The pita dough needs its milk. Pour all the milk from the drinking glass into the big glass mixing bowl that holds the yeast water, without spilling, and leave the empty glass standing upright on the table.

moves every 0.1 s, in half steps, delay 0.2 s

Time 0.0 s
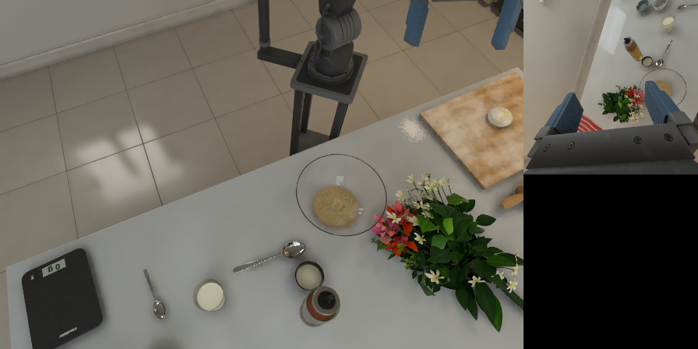C562 R561580340481564426426540554094

hold
R497506495500502502500
R493514487503504503500
R484530475503508505500
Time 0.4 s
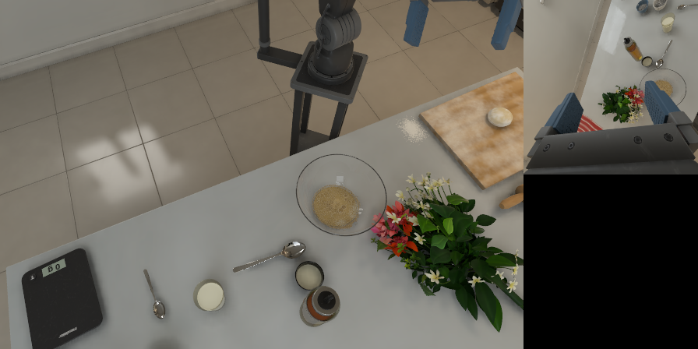C562 R561580340481564426426540554094

R472546463506514509500
R459562453509518512500
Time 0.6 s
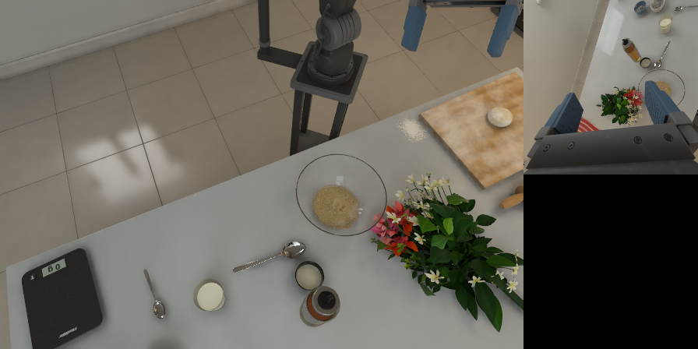C562 R560582338478565427427538556094

R450574447509520514500
R446580446509520514500
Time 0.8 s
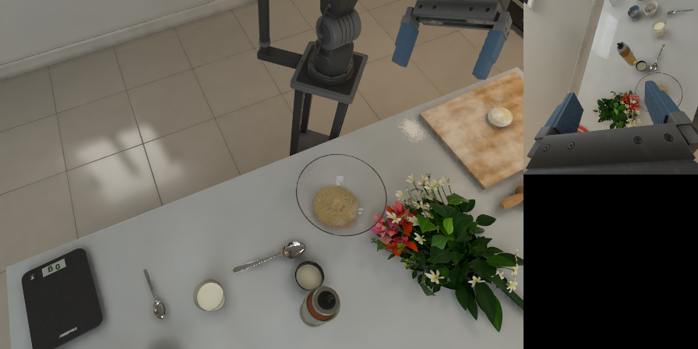C562 R556588334472566430429534561094

R444582447509520514500
R442580447509518514500
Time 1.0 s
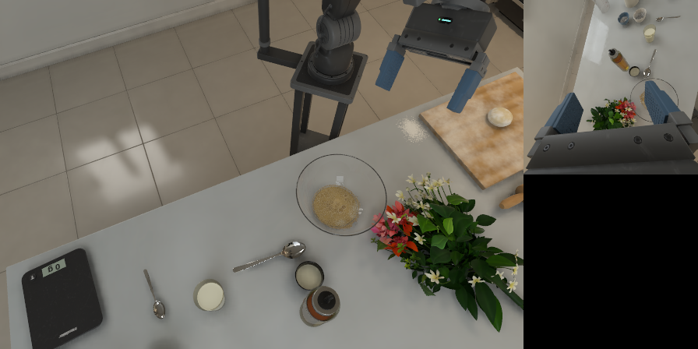C562 R550596328463567435432528568094

R440582449509518512500
R439582452507516513500
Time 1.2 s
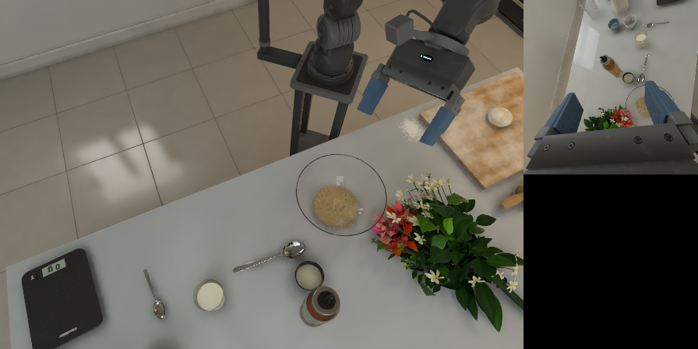C562 R544605322455567441436522573094

R439582454507514513500
R438582458506514511500
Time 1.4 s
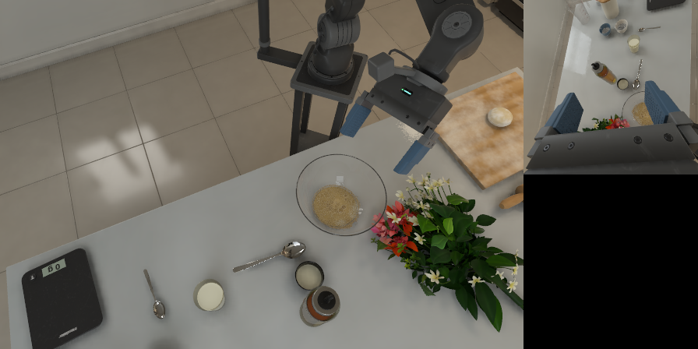C562 R538614317448566446440517578094

R438580460506514509500
R436580460506512509500
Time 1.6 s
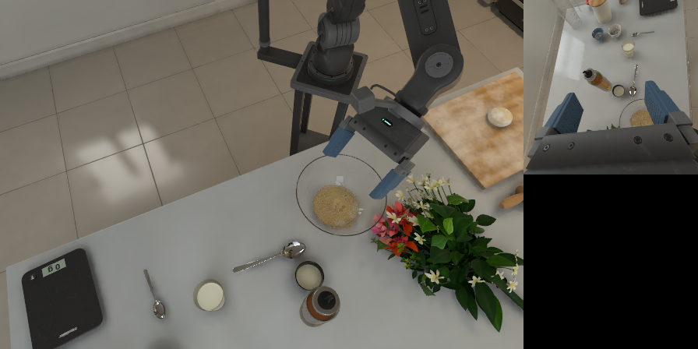C562 R531622312443565450443512581094

R436582460504510509500
R435584463504510507500
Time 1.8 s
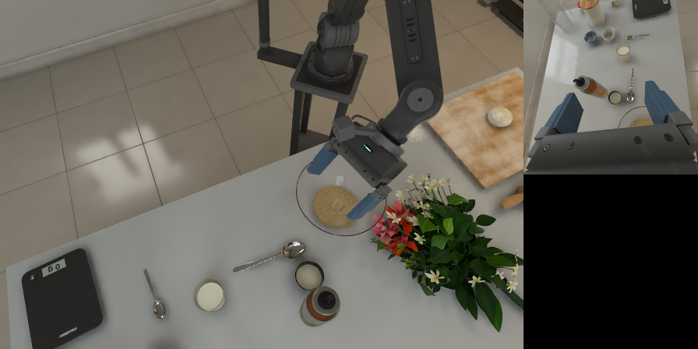C562 R524631307438564455447508584094

R433584465504508507500
R434584467504506507500
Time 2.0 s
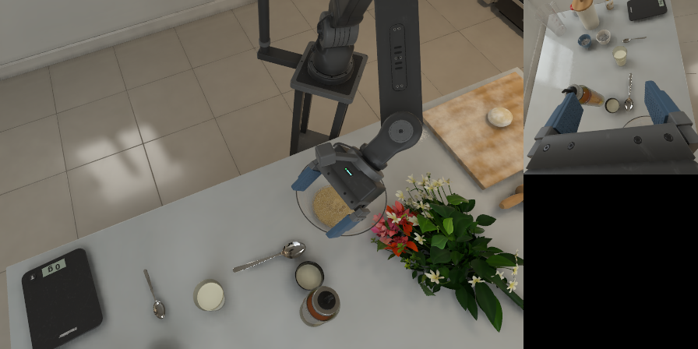C562 R517640303434563459450505586094

R434584467501506506500
R434584467501506504500
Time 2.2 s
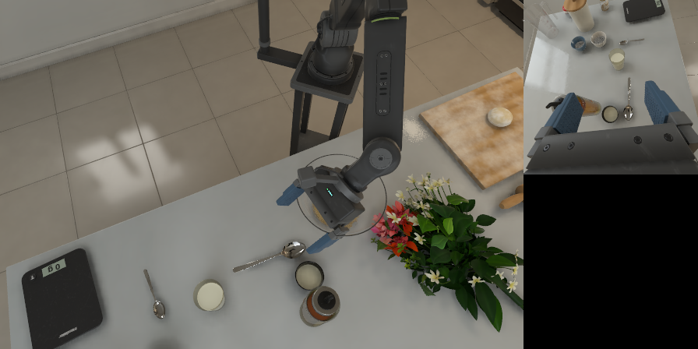C562 R510649300431562462453502588094

R434584469501504504500
R435584471499502504500
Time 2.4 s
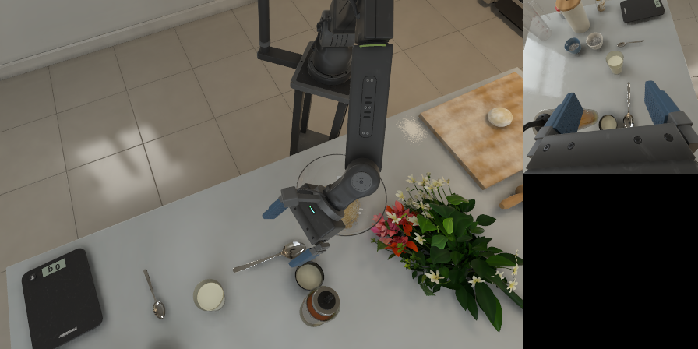C562 R503658296429561464455501589094

R436584471499500504500
R437584473
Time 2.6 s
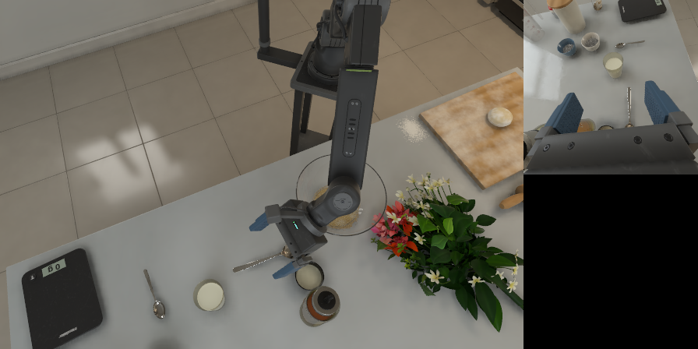C562 R496668293428560465456500590094

R439584474498498502500
R446574477498496502500
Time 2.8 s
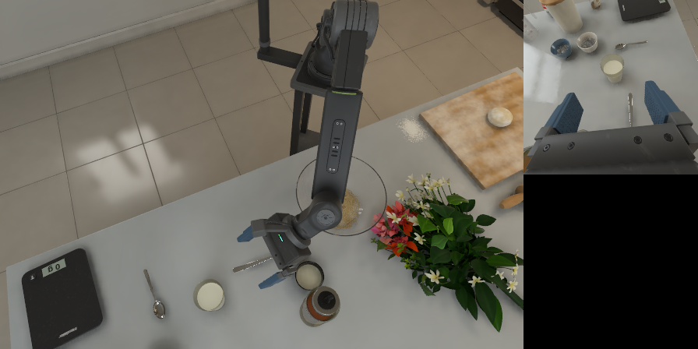C562 R490674291427559465456499590094

R455558481498496500500
R466540487498496500500
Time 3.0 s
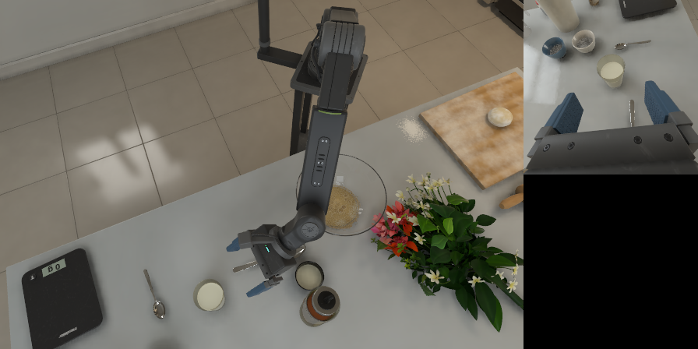C562 R482686287427558465456499590094

R480526492
R491514496
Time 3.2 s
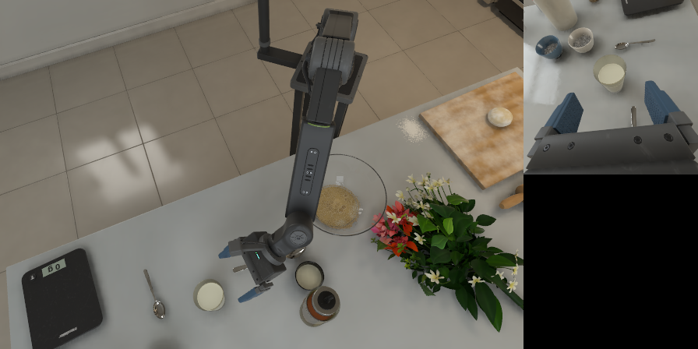C562 R479690286427558464455499589094

hold
hold
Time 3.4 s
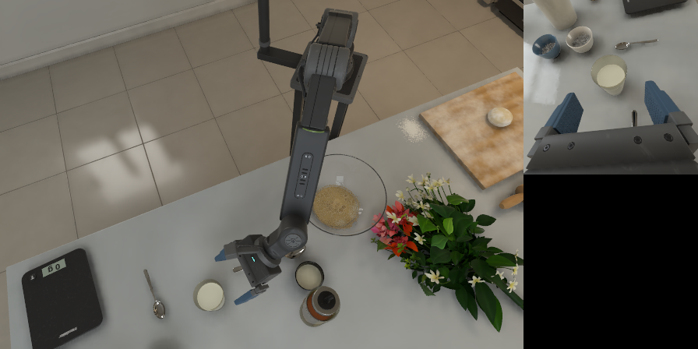C562 R476694285428558463454499589094

R498500498
R493508495500498500500
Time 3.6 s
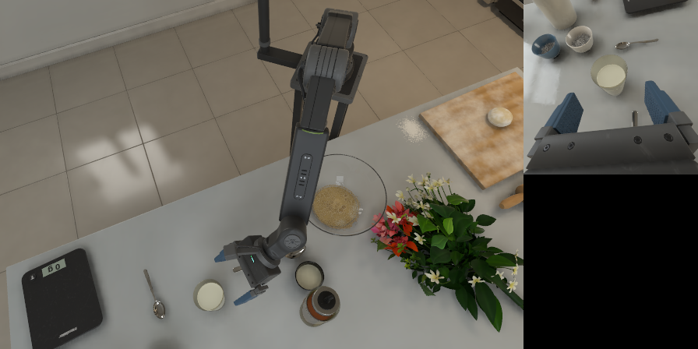C562 R476694285428558462454500589094

R484520491
R470534486498494500500
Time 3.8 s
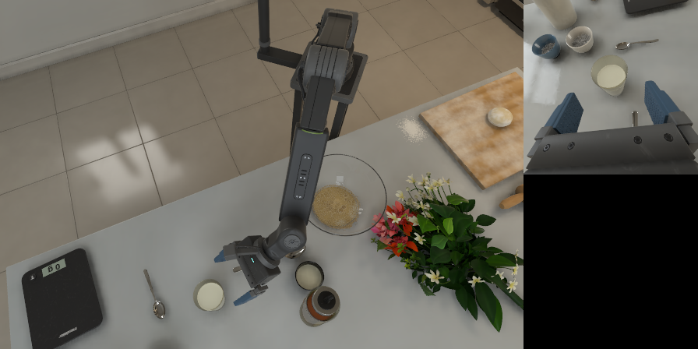C562 R475694284428558462453500589094

R461546482498492500500
R459548478500490500500
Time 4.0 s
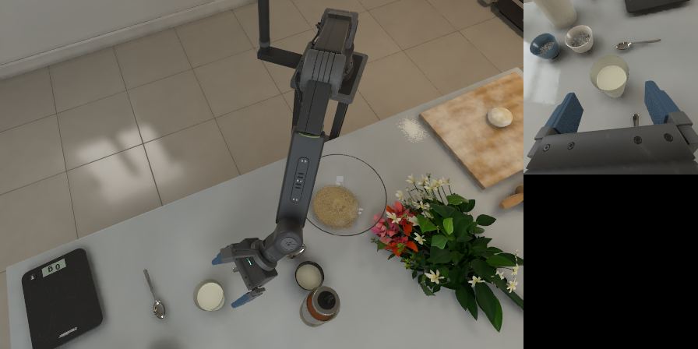C562 R473697283428558461452500588094

R463542479500490500500
R472532483500490500500
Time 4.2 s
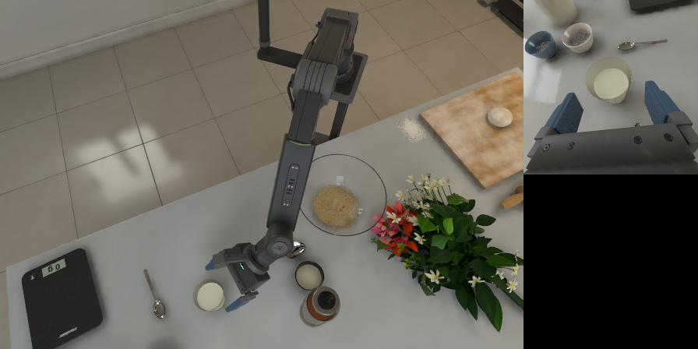C562 R469702281429558459450500586094

R479522486500492500460
R485514489500494500460
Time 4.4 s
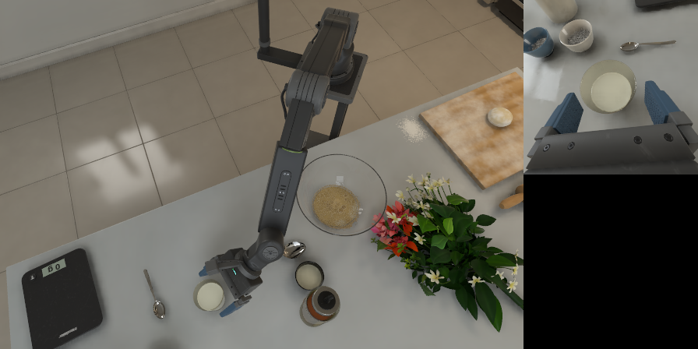C562 R465707279431558456447500585094

R491508494498496500460
hold
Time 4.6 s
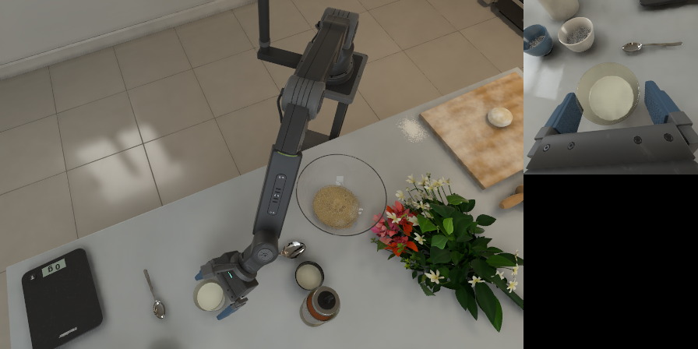C562 R463708278432558455445500583094

R500500500500500500460
R500500500500500500460
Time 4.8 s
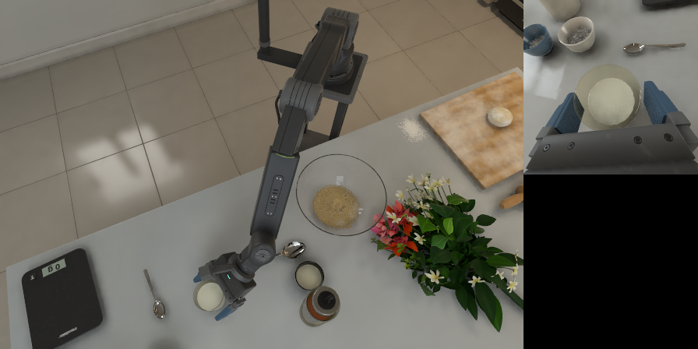C562 R462709277433557453443500582087

R500500500500500500460
R500500500500500500490
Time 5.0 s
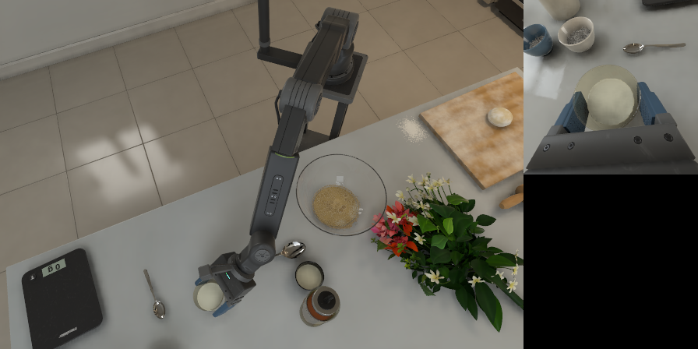C562 R462709277433557453443500582069

R500500500500500500490
R500500500500500500490
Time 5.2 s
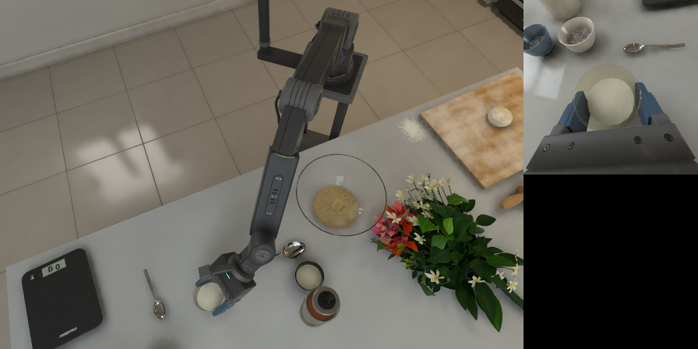C562 R462709277433557453443500582068

hold
hold
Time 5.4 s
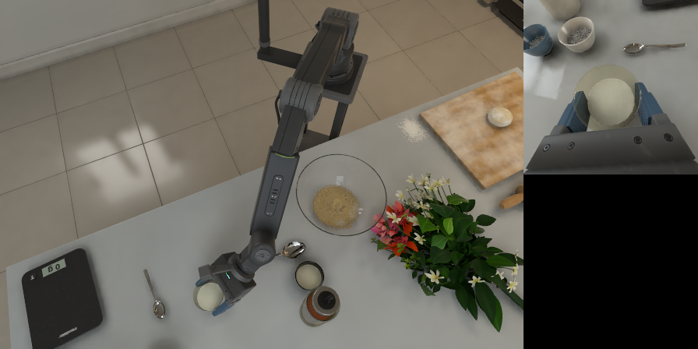C562 R462709277433557453443500582068

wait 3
R500494500
R500484502
R505466503
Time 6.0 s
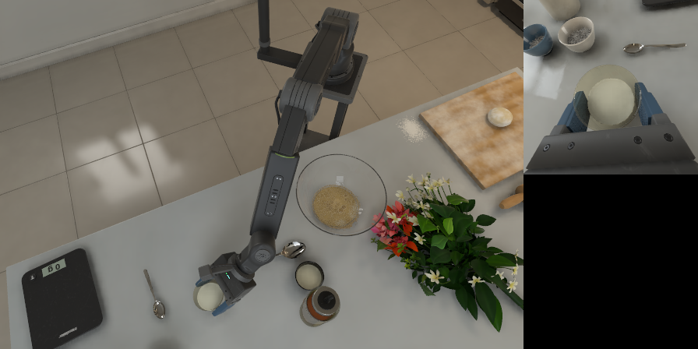C562 R462709277433557453443500582068

R509452506
R521444510
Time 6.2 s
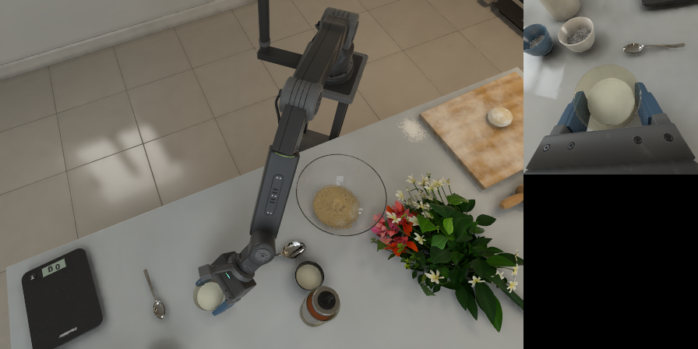C562 R462708278433558454443500582068

R525444513500502500500
R523456511
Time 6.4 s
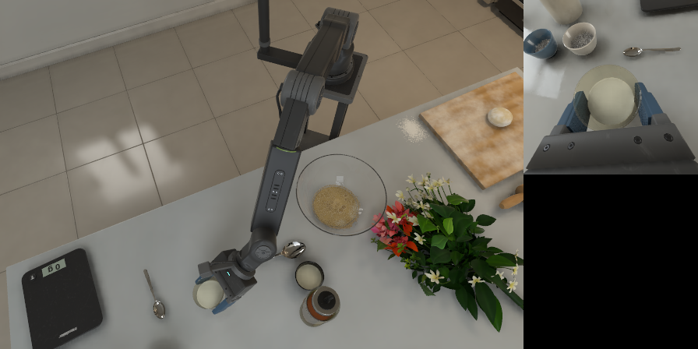C562 R463704278433557453443500582068

R514474509500502500500
R507488505
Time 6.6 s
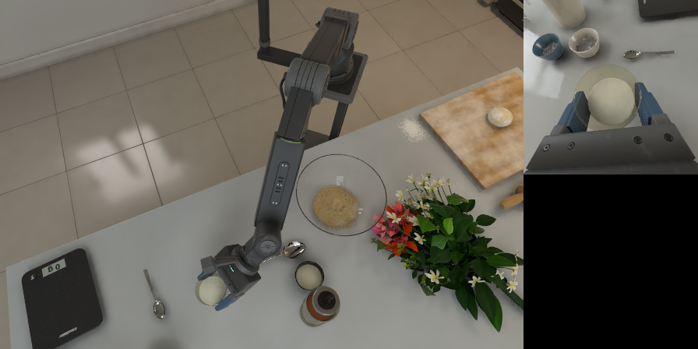C562 R466698279433558454443500583068

hold
hold
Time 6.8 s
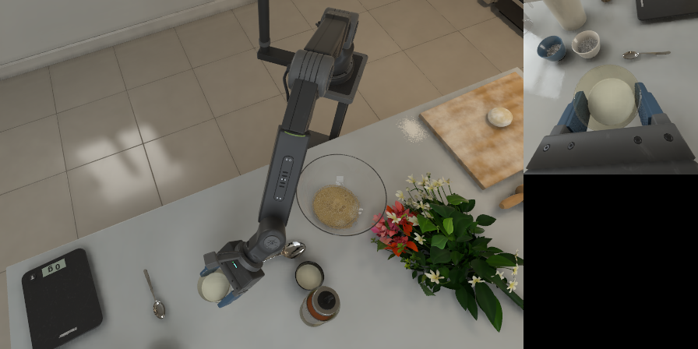C562 R468695281432558454444500583068

R500498500
hold
